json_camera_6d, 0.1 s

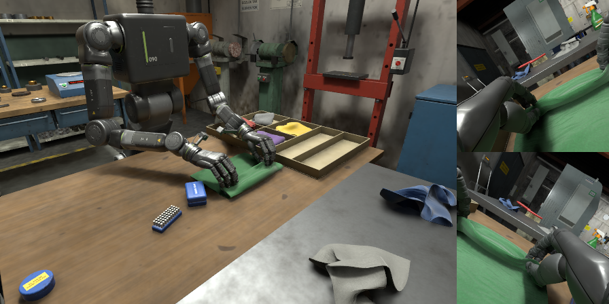R 9 93 853, 57 82 9, 60 -33 -73, 0, tips 16 44 122, 22 59 126, 4 57 126, -12 50 122, -28 51 110. L 130 41 964, 29 94 -18, -53 31 79, 0, tips 18 -46 121, 21 -63 126, 3 -60 126, -13 -53 121, -27 -55 109. Base. Camera 1272, -2 -91 -42
{"right": {"position": [0.009, 0.093, 0.853], "rotation": [0.567, -0.468, 0.678, 0.597, -0.333, -0.729], "gripper": 0.000, "thumb": [0.016, 0.044, 0.122], "index": [0.022, 0.059, 0.126], "middle": [0.004, 0.057, 0.126], "ring": [-0.012, 0.050, 0.122], "little": [-0.028, 0.051, 0.110]}, "left": {"position": [0.130, 0.041, 0.964], "rotation": [-0.800, 0.134, -0.585, -0.527, 0.309, 0.792], "gripper": 0.000, "thumb": [0.018, -0.046, 0.121], "index": [0.021, -0.063, 0.126], "middle": [0.003, -0.060, 0.126], "ring": [-0.013, -0.053, 0.121], "little": [-0.027, -0.055, 0.109]}, "base": [0.000, 0.000, 0.000]}

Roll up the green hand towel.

{"right": {"position": [0.009, 0.093, 0.853], "rotation": [0.568, -0.468, 0.677, 0.597, -0.333, -0.730], "gripper": 0.000, "thumb": [0.019, 0.067, 0.111], "index": [0.020, 0.039, 0.118], "middle": [0.005, 0.046, 0.121], "ring": [-0.012, 0.050, 0.122], "little": [-0.028, 0.052, 0.110]}, "left": {"position": [0.130, 0.040, 0.965], "rotation": [-0.799, 0.133, -0.586, -0.530, 0.306, 0.791], "gripper": 0.000, "thumb": [0.019, -0.065, 0.111], "index": [0.020, -0.041, 0.118], "middle": [0.004, -0.050, 0.121], "ring": [-0.013, -0.053, 0.122], "little": [-0.027, -0.055, 0.109]}, "base": [0.000, 0.000, 0.000]}
